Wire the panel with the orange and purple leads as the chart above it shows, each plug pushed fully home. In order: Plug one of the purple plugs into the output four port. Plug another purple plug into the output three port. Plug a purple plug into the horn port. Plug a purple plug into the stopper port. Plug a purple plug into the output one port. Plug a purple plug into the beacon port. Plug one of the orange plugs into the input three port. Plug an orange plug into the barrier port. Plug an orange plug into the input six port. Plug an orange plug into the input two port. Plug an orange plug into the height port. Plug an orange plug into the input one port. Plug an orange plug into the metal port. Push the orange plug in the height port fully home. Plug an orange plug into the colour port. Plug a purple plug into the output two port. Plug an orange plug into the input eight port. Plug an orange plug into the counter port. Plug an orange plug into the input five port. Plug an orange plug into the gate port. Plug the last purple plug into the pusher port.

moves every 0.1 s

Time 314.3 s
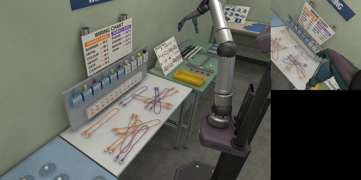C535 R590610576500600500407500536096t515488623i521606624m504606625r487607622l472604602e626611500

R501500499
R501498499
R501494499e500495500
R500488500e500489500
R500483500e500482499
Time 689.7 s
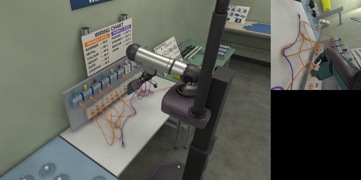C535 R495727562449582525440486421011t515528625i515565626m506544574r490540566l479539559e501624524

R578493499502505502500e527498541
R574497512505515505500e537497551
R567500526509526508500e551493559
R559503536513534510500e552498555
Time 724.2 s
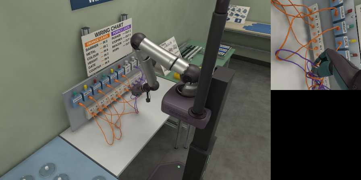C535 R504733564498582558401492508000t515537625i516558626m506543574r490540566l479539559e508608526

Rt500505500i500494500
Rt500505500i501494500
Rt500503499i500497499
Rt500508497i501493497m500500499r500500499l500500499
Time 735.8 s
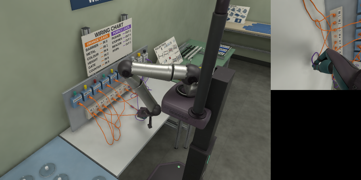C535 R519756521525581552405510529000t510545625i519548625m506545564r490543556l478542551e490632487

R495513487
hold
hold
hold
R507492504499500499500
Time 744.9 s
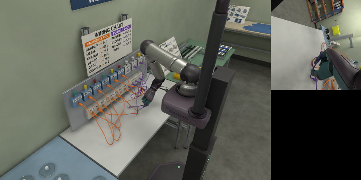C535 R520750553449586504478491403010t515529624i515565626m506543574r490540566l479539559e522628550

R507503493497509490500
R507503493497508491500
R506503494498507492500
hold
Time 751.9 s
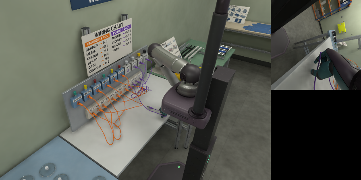C535 R554759534455588513472499404018t515524625i515571626m506544571r490540563l479539556e535638560

Ri500514497r500501503l500500503
Ri500510498r500500502
Rt500498500i500505499r500500501
Ri500501500
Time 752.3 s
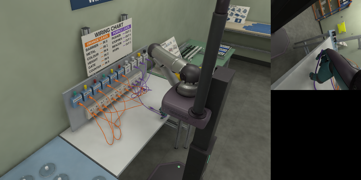C535 R554759534455588513472499404032t515517624i515585623m506543574r490540566l479539559e535638560

Ri500498501
Ri500497501
R500500500i500496501
R494499503i500496501
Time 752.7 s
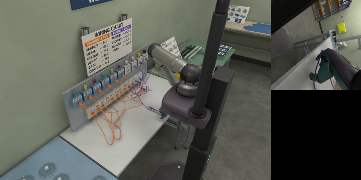C535 R554759534455588513472499404031t515516624i515581624m506543574r490540566l479539559e535638560

R488498506i500496501
R485491508
R485483508t500504500i501496500m500500499
R488472505t500510499i501491499m500500497r500500498l500500498
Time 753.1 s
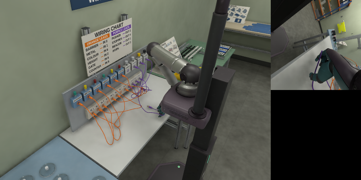C535 R549757537455588513472499404029t515517624i515577625m506543574r490540566l479539559e532634558

R491463502t501512499i501490499r500500497l501500497e488466488
R494458501t500508499i500494499m500500497
R495457502i500497500m500500497r500500497l501501498
R496463503m500500497r500500497l500500498
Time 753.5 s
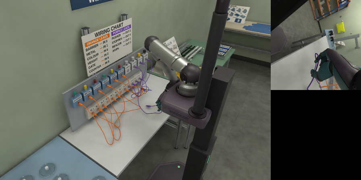C535 R546743538455588513472500404014t515527623i516569624m506543570r490540563l479540556e529622554

R496470503t500499501i500500501m500500497r500501498l500501498
R498482501m500500499l500500499
Rt500489501i499509501m500500503r500499503l500499502
Ri499509500l500499502
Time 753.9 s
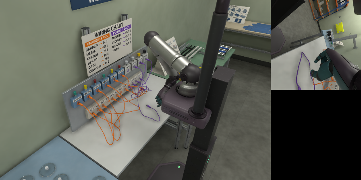C535 R545736538455588513472500404017t515525624i516570626m506543569r490540561l479540555e528614551

Rr500499503
Rm500500504r500500502l500500502
hold
R499499503500502501500t500510500i500488500r500501502l500500503
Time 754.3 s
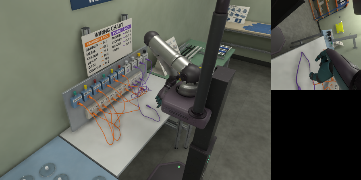C535 R545736538455588513472499404029t515517624i515577625m506543574r490539565l478539558e528614551

R495499510500507502500t500513500
R488498521500514504500t500508500i500491500
R482497533499521507500t500506499i501496499m500500499r500500499l501500500
R478499541499525508500t500502500i500497500m500501500r499500500
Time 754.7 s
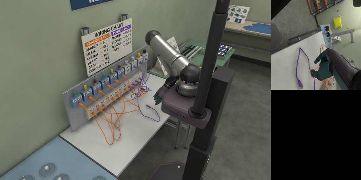C535 R542735545453587519459498409012t515528624i515566625m506543574r490540566l479539560e531614553

R478505544500526509500t500503499i501495499
R481513537500523508500t501507498i501491498m500500498r500501498l500500498
R486523525501517506500t500502500i500498500m500499500r501500500l500500499
R491528513501511504500t500505499i500496499m500500499r500500499l500500499
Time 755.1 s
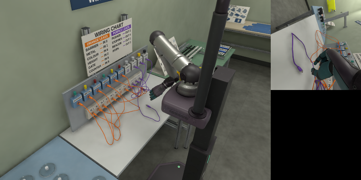C535 R534739558453583531437492423003t516533623i516559624m506543573r490541565l479539558e538617558

R495529505501506502500t499496501i499505501m500500502r500500501l500500501
R498523501i499504501
R500513499m500500501r500500501
hold
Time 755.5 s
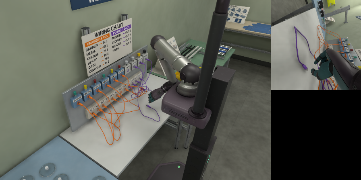C535 R533747560453582534433492426009t515530624i515564625m506543575r490540566l479539559e540625561

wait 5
R500500499
hold
hold
R497508501
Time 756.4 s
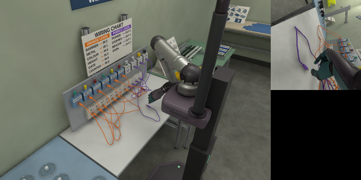C535 R533748560453581534433492426009t515529624i515564625m506544574r490540566l479539559e540625561

R494516503
R492525505
R493529506
R496529504
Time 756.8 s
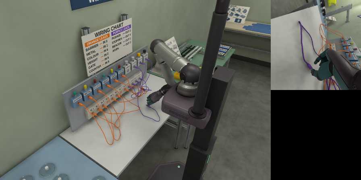C535 R530756562453582534433492426009t515529624i515564625m506544574r490540566l479539559e540632562

R498525502
R499516499
hold
Rt504499501
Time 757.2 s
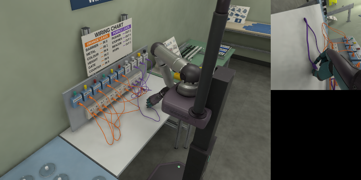C535 R530761562453581534433492426009t511530623i515564625m506544574r490540566l479539559e540637562

hold
Rt506498502
Rt507498502
Rt505504501i501495500
Rt505505500
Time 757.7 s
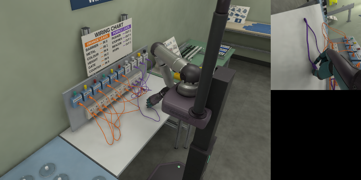C535 R530760562453581535433492426007t511531624i515563626m506543574r490540566l479539559e540637562

Rt504506500i500494500
Rt504507500i501493500
Rt504506500i501493500
Rt504506498i501493497
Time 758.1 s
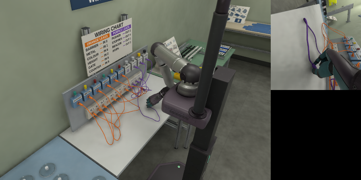C535 R530760562452581534433492426003t511534625i515560627m506543574r490540566l479539559e540637562

Rt505516494i503484493m500500497r500500498l500500498
Rt506524490i505475488r500500497l501500497
Rt506525490i505473488m500500497
Rm500500497r500500497l501501497
R502502501t506526489i506471487m500500497r500500497
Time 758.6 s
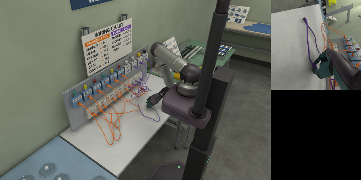C535 R529760561452581534433491426000t512536624i516559626m507544571r490540563l479539556e540637562

R502492499t506528488i506470485m500500497l500500498
R501480498t506528487m500500497r500500497l500500498
R500464495501500499500t506526489i506472487m500500497l500500498
R500453493501499499500t505518493i503480492m500500497r500501497l500501498
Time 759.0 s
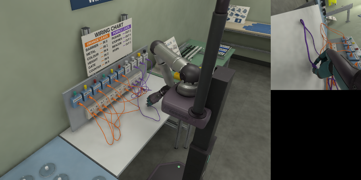C535 R530755561453581534433492426000t511536624i516558625m507544567r490540559l479540553e539632562

R501447495502499499500t505513496i503485495m500500497l500501498
R501444500502498498500t505515495i503484494m500500497r500501498
R500442510503497498500t505519493i504481492m500501498r499501499l500501499e491445478
R498440519504496498500t505522492i504478490m500501498l500501499
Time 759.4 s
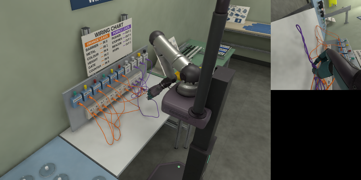C535 R530737561454582535434495425001t512535624i517558626m507544563r490541557l478541551e537613556

R497437526505496497500t505524490i503475488r500501499
R495434530505496497500t506527489i504473487r500502499
R489436535505496497500t507530486i506471485
R482442539504497498500t506527489i504473487
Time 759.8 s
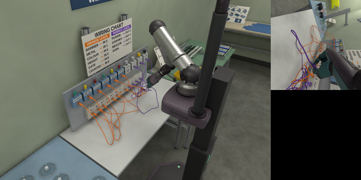C535 R528715571455581538438502422001t511536624i517558625m507545562r490543556l478542551e535594545

R476455541504497498500t507528488i504472486
R472468540503498498500t507521492i503479491
R471480535t506513496i501486495r500500499
R471488530502499500500t507513496
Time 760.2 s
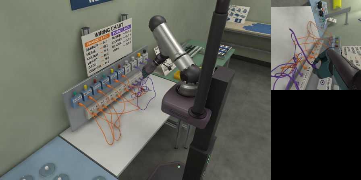C535 R519702585456581539440506420001t511536624i519558626m507545562r490543556l478542551e534588539

R472495526t507515496i500484494
R472500523t506514496i502486495
R472503523t503515495
R472503522
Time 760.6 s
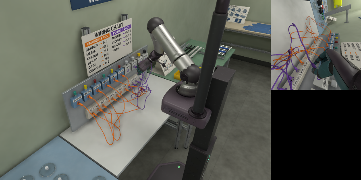C535 R509701594455580540441507420002t514535624i516559626m507545562r490543555l478542551e532591540

R472503521
R473504519
R478504514
R485504510
